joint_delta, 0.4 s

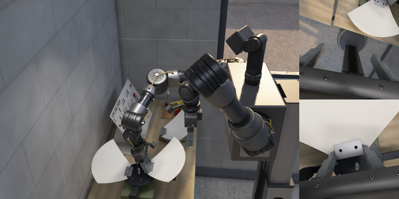R joints 88 -5 -116 66 -70 25 -13, 492 -12 161, -30 2 -95, 8 100 -1, 64. L joints 148 18 -110 142 -45 34 -142, 300 126 470, 0 0 -100, 0 -100 0, 110. Torso joints 809. Base. Camera 362 1243 1351, 7 -84 -54, -100 -6 -3

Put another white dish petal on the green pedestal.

R494481494471502509493490 L500500500501500500500500 B500500500
